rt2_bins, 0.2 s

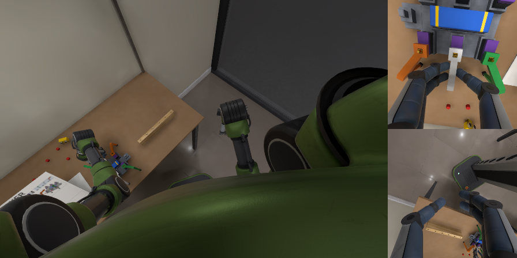R 316 -247 319, -13 2 -99, -88 45 12, 25, tips 0 -22 146, 12 21 147, -12 21 147. L 451 446 82, 3 -5 -100, -51 86 -6, 10, tips 0 14 145, 12 -12 147, -12 -13 146. Base. Camera 87 -17 1006, 36 -12 -93, -32 -95 0

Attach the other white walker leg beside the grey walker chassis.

0 128 128 128 128 128 128 204 128 128 128 128 128 128 128 128 128 128 128 128 128 128 128 223 128 131 128 128 126 128 128 125 128 128 128 128
